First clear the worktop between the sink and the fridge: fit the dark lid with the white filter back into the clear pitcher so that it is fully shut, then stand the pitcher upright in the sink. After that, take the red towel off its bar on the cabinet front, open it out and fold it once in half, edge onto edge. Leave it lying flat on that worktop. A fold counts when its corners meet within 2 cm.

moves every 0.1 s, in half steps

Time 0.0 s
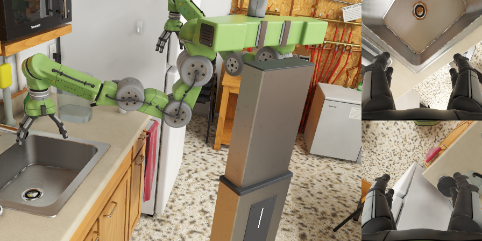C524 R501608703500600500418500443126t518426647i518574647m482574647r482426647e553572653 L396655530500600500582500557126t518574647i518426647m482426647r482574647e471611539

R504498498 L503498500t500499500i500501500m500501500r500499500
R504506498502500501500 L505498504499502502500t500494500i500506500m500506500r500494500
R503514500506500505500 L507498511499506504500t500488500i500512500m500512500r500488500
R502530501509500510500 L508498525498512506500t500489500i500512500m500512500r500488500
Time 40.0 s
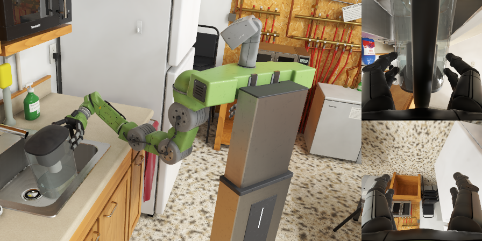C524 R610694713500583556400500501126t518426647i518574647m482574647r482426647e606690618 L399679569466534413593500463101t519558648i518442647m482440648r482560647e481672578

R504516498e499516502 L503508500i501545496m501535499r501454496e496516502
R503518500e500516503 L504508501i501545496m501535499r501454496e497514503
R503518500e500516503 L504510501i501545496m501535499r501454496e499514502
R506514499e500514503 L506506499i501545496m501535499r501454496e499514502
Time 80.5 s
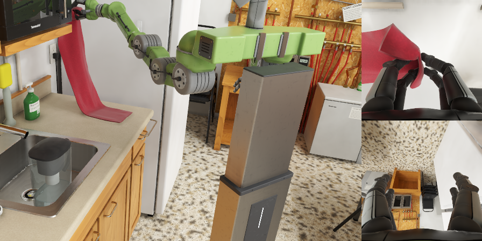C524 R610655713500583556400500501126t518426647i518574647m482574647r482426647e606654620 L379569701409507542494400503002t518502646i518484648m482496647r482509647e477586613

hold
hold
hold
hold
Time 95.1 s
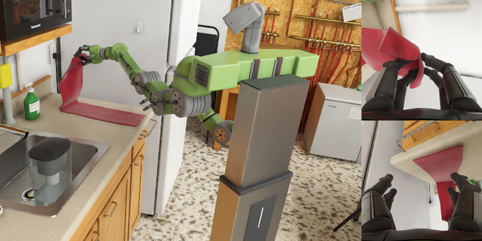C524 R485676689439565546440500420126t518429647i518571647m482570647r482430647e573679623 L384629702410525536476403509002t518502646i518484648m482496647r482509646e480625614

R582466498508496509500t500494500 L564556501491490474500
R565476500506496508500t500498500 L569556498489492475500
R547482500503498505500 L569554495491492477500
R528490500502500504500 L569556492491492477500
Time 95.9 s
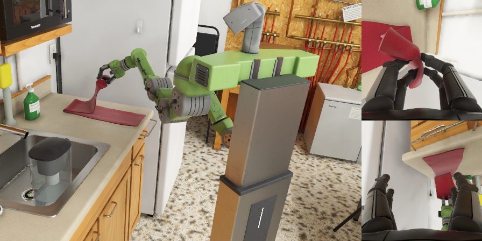C524 R498672689435559547442500419126t518426647i518574647m482574647r482426647e584683620 L412653700420555524447417515002t518502646i518484648m482496647r482509646e493631615

R501498498 L567554485493496481500
L564556486494496482500
Re497502503 L561556486495496481500e519510495
L558556486494498479500e514510496
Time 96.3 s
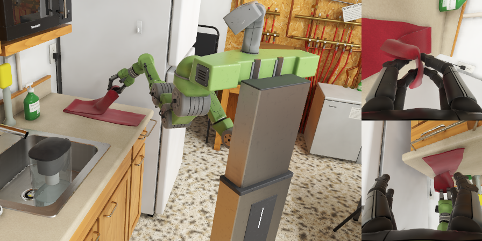C524 R498671689435559547442500419126t518426647i518574647m482574647r482426647e584683620 L428667698429568519434427517002t518501646i518484648m482496647r482509646e498636614

Re497504503 L556556486494500479500e514510496
L554556485495500481500
L553556487494500482500
L547550487496500483500
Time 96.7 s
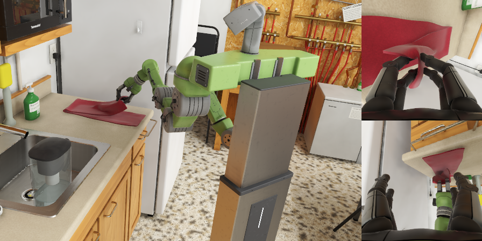C524 R498671689435559547442500419126t518426647i518574647m482574647r482426647e583684620 L438678695438576516426436519002t518501646i518483648m482496647r482508646e501640612

L540542489497500485500
L528530492496500489500
L519518493496500492500
L509508495
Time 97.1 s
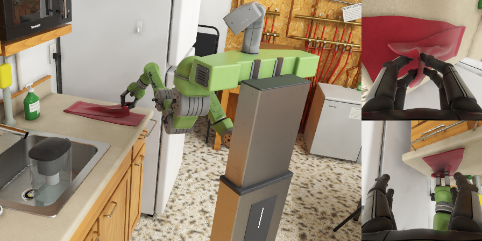C524 R498671689435559547442500419126t518426647i518574647m482574647r482426647e583684620 L445686694445582514421443521002t518501645i518483649m482496647r482508646e503642611

hold
hold
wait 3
R498500496 L501496498
hold
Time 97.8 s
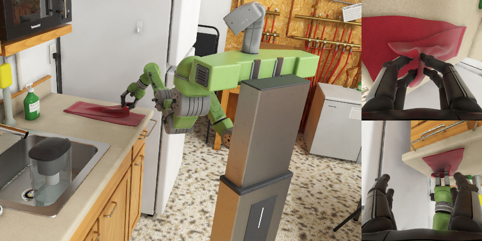C524 R498672689435559547442500419126t518426647i518574647m482574647r482426647e583684620 L445686694445582514421443521002t518501645i518483649m482496647r482508646e503642611

hold
hold
R506498499 L493488499502500501500
R514498502 L483476502502500507500
R526498506498498499500 L471458504504500511500
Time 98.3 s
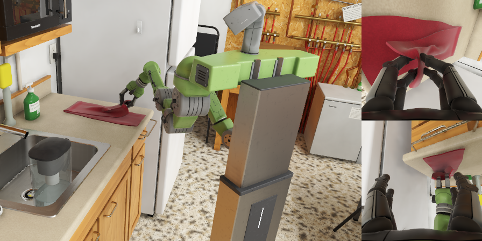C524 R500672689435560547442500419126t518426647i518574647m482574647r482426647e584684620 L443683695442580515423440521002t518501645i518483649m482496647r482508646e502641612

R535500508 L459444505504500517500
R542500509498498499500 L447426508506498521500
R548502511 L438418508508498525500
R541500510498498499500 L435412509508500525500
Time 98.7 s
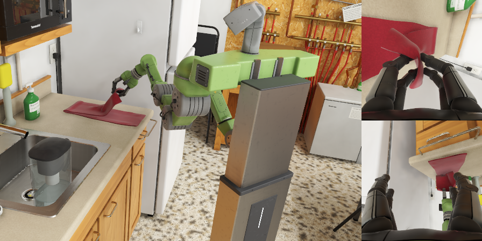C524 R508672692434560545443500418126t518426647i518574647m482574647r482426647e588684620 L432669697432571517431429517002t518501646i518483648m482496647r482508646e500637613

R533500507 L434416507507502526500
R520498504 L431416508508502528500
R510498501 L430418506510504529500
L427420507510504529500e475478502
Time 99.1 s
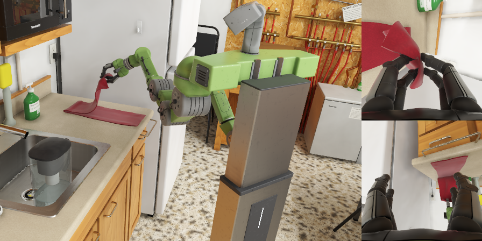C524 R513672693434561544444499417126t518426647i518574647m482574647r482426647e590685620 L414649699418553523449415514002t518501646i518484648m482496647r482508646e495632615

L425422505508504528500
L430422506509506526500
L434424505509506526500
L436426504509506526500
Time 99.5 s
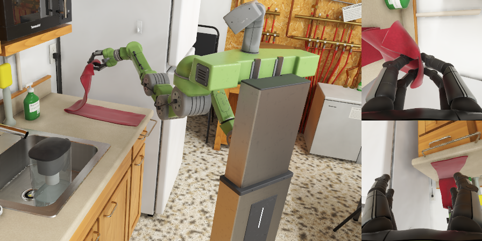C524 R513672693435561544443500417126t518426647i518574647m482574647r482426647e590684620 L399632701411535528466406510002t518502646i518484648m482496647r482508646e489627615

L441428503508506525500
L449436499508504522500
L460448498507504516500
L473462498505504512500
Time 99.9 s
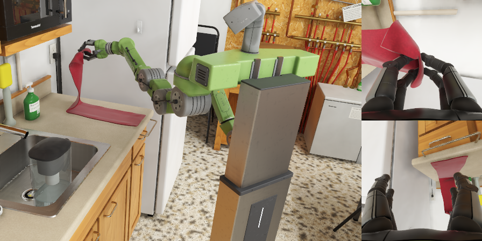C524 R513672693435561545443500417126t518426647i518574647m482574647r482426647e590684620 L388619702408521532480402507002t518502646i518484648m482496647r482508646e484622616

L483474499504502508500
L494486498503502505500
hold
hold
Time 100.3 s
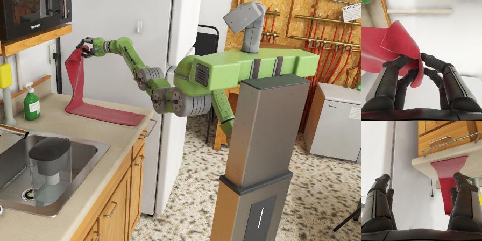C524 R513672693435561544443500417126t518426647i518574647m482574647r482426647e590684620 L386617702407518533483402505002t518502646i518484648m482496647r482508646e482621615

hold
hold
hold
hold
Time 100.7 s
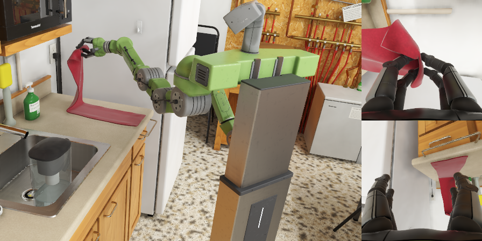C524 R513672693435561544443500417126t518426647i518574647m482574647r482426647e590684620 L386617702407518533483402505002t518502646i518484648m482496647r482508646e482621615

hold
hold
hold
hold
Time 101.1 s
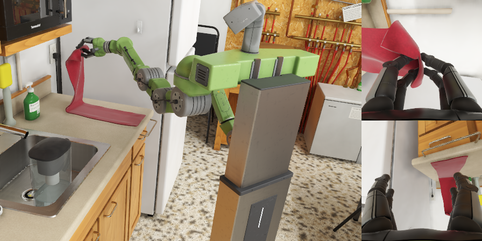C524 R513672693435561544443500417126t518426647i518574647m482574647r482426647e590684620 L386617702407518533483402505002t518502646i518484648m482496647r482508646e482621615

hold
hold
hold
hold
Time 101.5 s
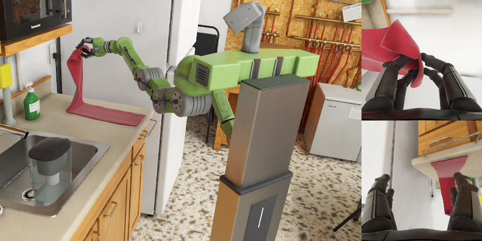C524 R513672693435561544443500417126t518426647i518574647m482574647r482426647e590684620 L386617702407518533483402505002t518502646i518484648m482496647r482508646e482621615

hold
hold
hold
hold
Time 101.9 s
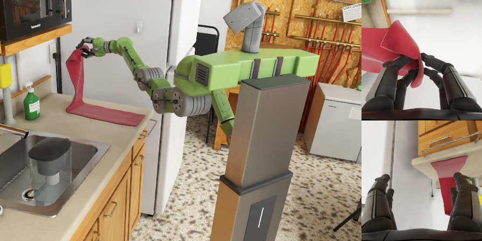C524 R513672693435561544443500417126t518426647i518574647m482574647r482426647e590684620 L386617702407518533483402505002t518502646i518484648m482496647r482508646e482621615

hold
hold
hold
hold
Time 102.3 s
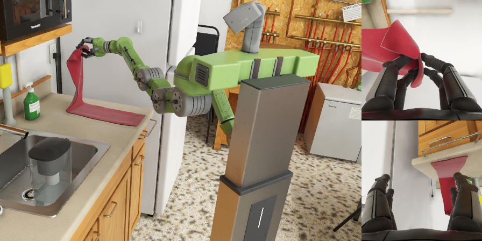C524 R513672693435561544443500417126t518426647i518574647m482574647r482426647e590684620 L386617702407518533483402505002t518502646i518484648m482496647r482508646e482621615

hold
hold
hold
hold
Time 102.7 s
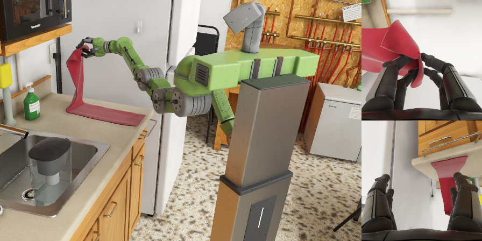C524 R513672693435561544443500417126t518426647i518574647m482574647r482426647e590684620 L386617702407518533483402505002t518502646i518484648m482496647r482508646e482621615

hold
hold
hold
hold
hold
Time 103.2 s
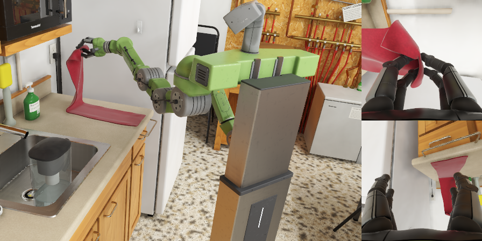C524 R513672693435561544443500417126t518426647i518574647m482574647r482426647e590684620 L386617702407518533483402505002t518502646i518484648m482496647r482508646e482621615

hold
hold
hold
hold
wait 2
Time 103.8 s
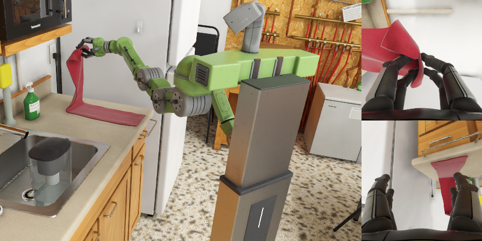C524 R513672693435561544443500417126t518426647i518574647m482574647r482426647e590684620 L386617702407518533483402505002t518502646i518484648m482496647r482508646e482621615

hold
L509506495498500499500
L518514494498498496500
L528526495496498492500
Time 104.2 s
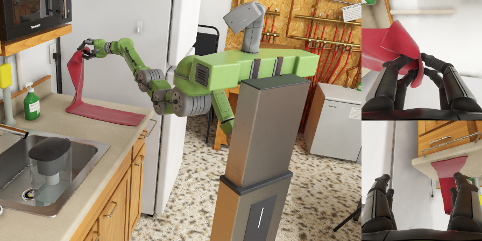C524 R513672693435561544443500417126t518426647i518574647m482574647r482426647e590684620 L388619702408520532481402506002t518502646i518484648m482496647r482508646e483622615

L538536492496496486500
L546548492494496482500
L552554491493494481500
L555558491494494479500
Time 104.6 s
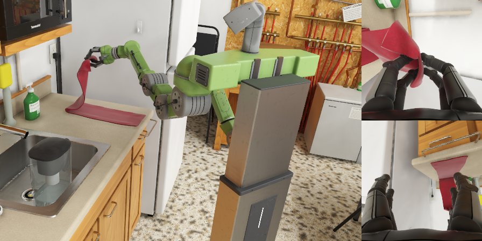C524 R513672693435561544444500417126t518426647i518574647m482574647r482426647e590684620 L398631700410534528468406510002t518502646i518484648m482496647r482508646e488627615

L555558491495494478500
L554556488496494476500
L552552484501494474500
L551550480507494472500
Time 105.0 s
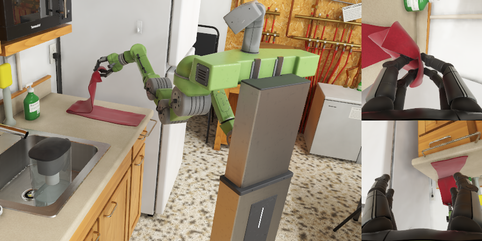C524 R513672693435561544444500417126t518426647i518574647m482574647r482426647e590684620 L408642699416547525453412510002t518502646i518484648m482496647r482508646e492631614

L551548480513492472500
L550548477516492472500i500540476
L549546476517492470500
L547546474517490470500
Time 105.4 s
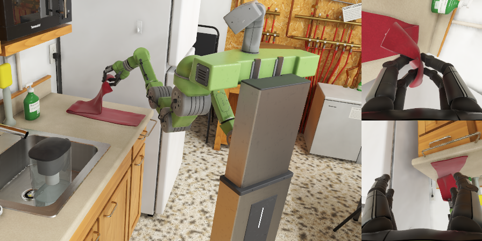C524 R513672693435561544444500417126t518426647i518574647m482574647r482426647e590684620 L420653694426561527436423497002t518501646i518484648m482496647r482508646e496639610

L546544476519490471500
L542542478517492473500
L535534480515494476500
L526524485510496482500
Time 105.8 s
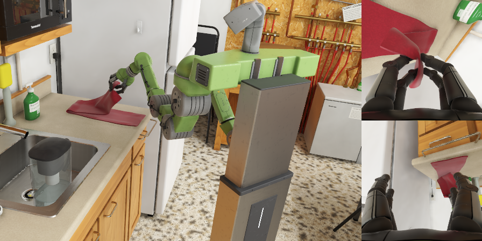C524 R513672693435561544444500417126t518426647i518574647m482574647r482426647e590684620 L429662690436570531423438485002t518501646i518484648m482496647r482508646e498646604

L516514490506496489500
L507506495502498494500
L503502497
hold
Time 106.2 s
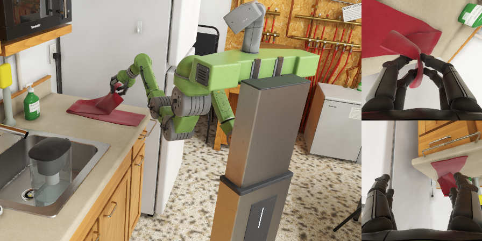C524 R513672693435561544444500417126t518426647i518574647m482574647r482426647e590684620 L431665689440573532421442482002t518501646i518483648m482496647r482508646e498647603

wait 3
L501498498
L500498500
hold
hold
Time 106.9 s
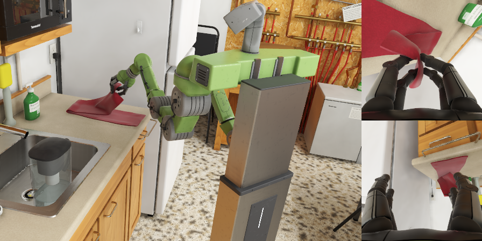C524 R513672693435561544443500417126t518426647i518574647m482574647r482426647e590684620 L431665690440573532420442482002t518501646i518483648m482496647r482508646e498647603

hold
L498492499499500502500
L493484499495502506500
L485476503493504512500
L481470505489506517500
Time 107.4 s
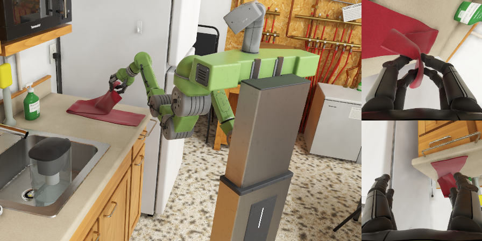C524 R513672693435561545443500418126t518426647i518574647m482574647r482426647e590684620 L429662690437571531423438485002t518501646i518484648m482496647r482508646e498645604

L475462505485508521500
L471454507481508526500
L468452507480508527500
L468452507481510526500
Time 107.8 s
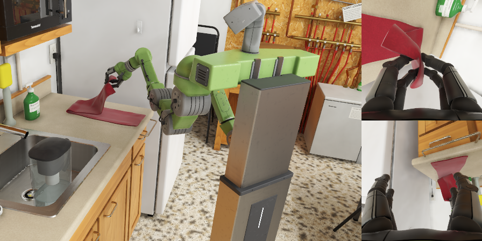C524 R513672693435561545443500418126t518426647i518574647m482574647r482426647e590684620 L422653692426563526435424499002t518501646i518484648m482496647r482508646e497640608

L470452508483510527500
L468452507481510529500
L466452506483508527500
L462450508485508527500
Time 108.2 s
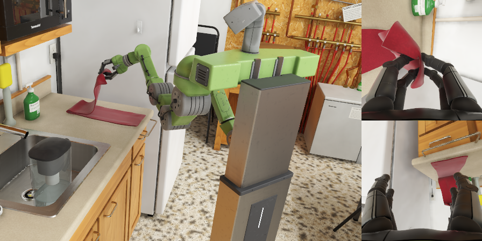C524 R513672693435561545443500418126t518426647i518574647m482574647r482426647e590684620 L415642694417551523451414515002t519502646i518484648m482496647r482508646e495634611

L458448509487510525500
L455446510488510524500
L451442509491510524500
L450444510492510525500
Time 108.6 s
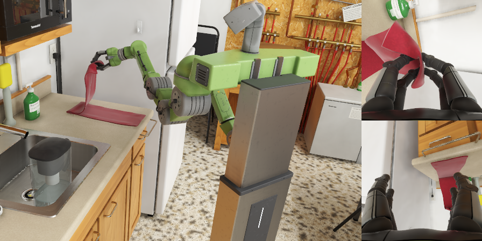C524 R513672693435561545443500418126t518426647i518574647m482574647r482426647e590684620 L404631697411538524469409526002t519502646i518484648m482496647r482508646e492629614

L454448508495510522500
L461456506496508517500
L473468504497506513500
L483478502498504509500
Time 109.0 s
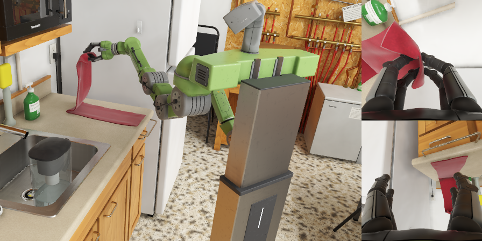C524 R513672693435561545443500418126t518426647i518574647m482574647r482426647e590684620 L395621699408527528482407532002t519502646i518484648m482496647r482508646e488625615

L493488499499504504500
hold
hold
hold
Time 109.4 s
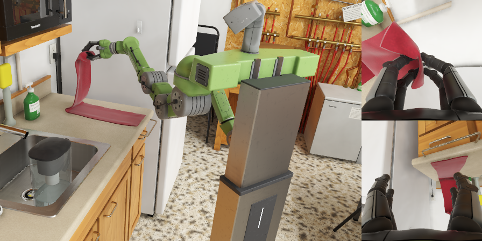C524 R513672693435561544443500417126t518426647i518574647m482574647r482426647e590684620 L394620699408526529484407533002t519502646i518484648m482496647r482508646e487624614

hold
hold
hold
hold
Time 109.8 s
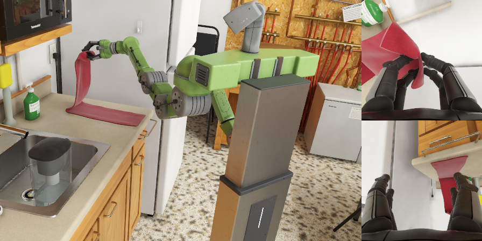C524 R513672693435561544443500417126t518426647i518574647m482574647r482426647e590684620 L394620699408526529484407532002t519502646i518484648m482496647r482508646e487624614

L507502498500498500500
L515510497500498497500
L525520498498496493500
L534528497498494490500
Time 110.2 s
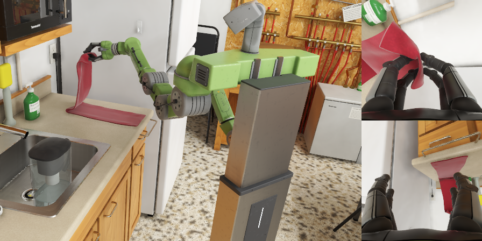C524 R513672693435561544443500417126t518426647i518574647m482574647r482426647e590684620 L396622699408527528482407532002t519502646i518484648m482496647r482508646e488625615

L542534496497494487500
L549542497499492486500
L549546497500492484500
L549550494500492484500
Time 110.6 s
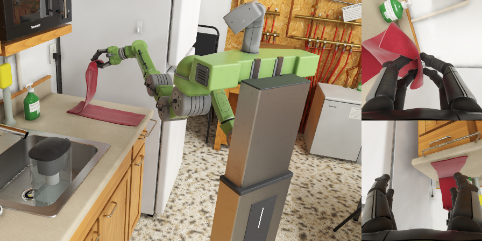C524 R513672693435561544443500417126t518426647i518574647m482574647r482426647e590684620 L405631699410536523472410532002t519502646i518484648m482496647r482508646e493627616

L549552491500492484500
L549554491500494484500
L547554490500494484500
L546554489500492484500
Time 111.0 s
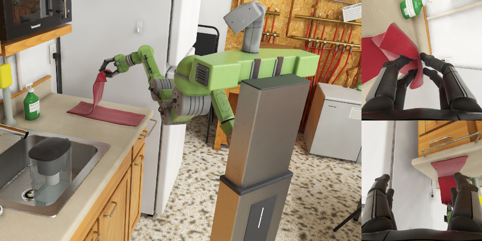C524 R513672693435561544444500417126t518426647i518574647m482574647r482426647e590684620 L416643698413546519461413530002t519502646i518484648m482496647r482508646e497632615

L543548492500494484500
L536540491500494487500
L526528493501496490500
L517518496501498493500
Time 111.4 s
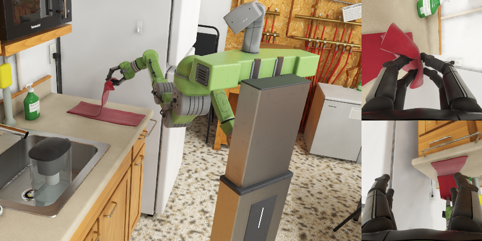C524 R513672693435561544444500417126t518426647i518574647m482574647r482426647e590684620 L425654697418555516450418528002t519502646i518484648m482496647r482508646e500635615

L508508496
L504502495
hold
hold
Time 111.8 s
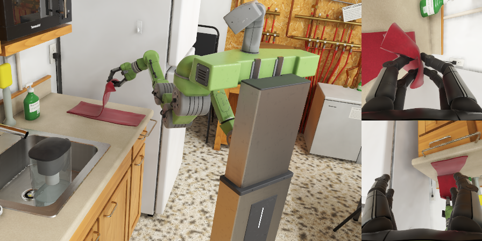C524 R513672693435561544443500417126t518426647i518574647m482574647r482426647e590684620 L426655696419556516449419527002t519501646i518484648m482496647r482508646e501636615

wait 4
L505502494503500497500
L510508491506500492500
L516516484512502486500
L522522480514502480500
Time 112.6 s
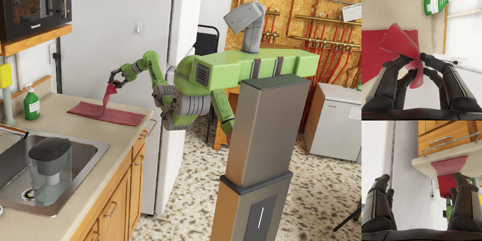C524 R513672693435561544444499417126t518426647i518574647m482574647r482426647e590684620 L428657695422560519445420524002t519501646i518484648m482496647r482508646e501639612

L529528475516502477500
L533532473520504475500
L533534476523504472500
L532530477522502471500
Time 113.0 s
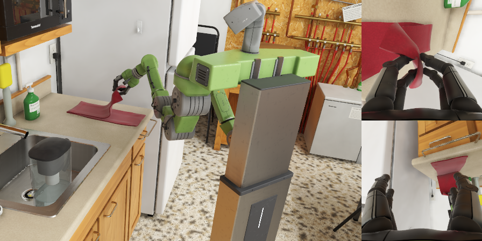C524 R513672693435561544444499417126t518426647i518574647m482574647r482426647e590684620 L435664691434569531432428515002t518501646i518484648m482496647r482508646e502648604

R501500498 L529528480522500471500
L526524485523498472500
L526522488523498472500
L525520489523498472500
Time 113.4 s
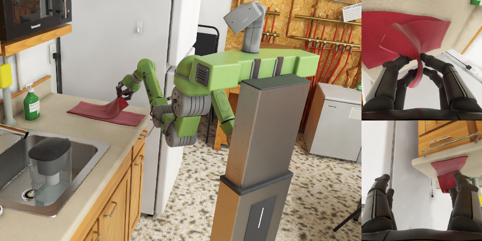C524 R513672693435561544444500417126t518426647i518574647m482574647r482426647e590684620 L441669688447574541420440504002t518501646i518483648m482496647r482508646e502655596

L523518491525498474500
L523516491523498475500
L522516492519498477500
L518514491517498480500
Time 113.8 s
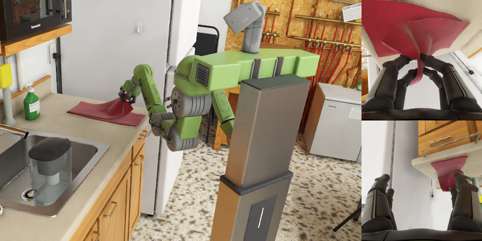C524 R513672693435561544444500417126t518426647i518574647m482574647r482426647e590684620 L446674687460575553410456494002t518501646i518483648m482496647r482508646e501661590

R501498498 L514510493513498485500
L508506496509500489500r500467479
L504502498
hold
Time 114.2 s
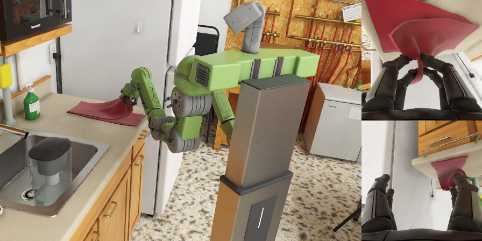C524 R513672693435561544444500417126t518426647i518574647m482574647r482426647e590684620 L449676686467574559406466490002t518501645i518483648m482496647r482508646e501664588

L501498498501500498500
hold
hold
hold
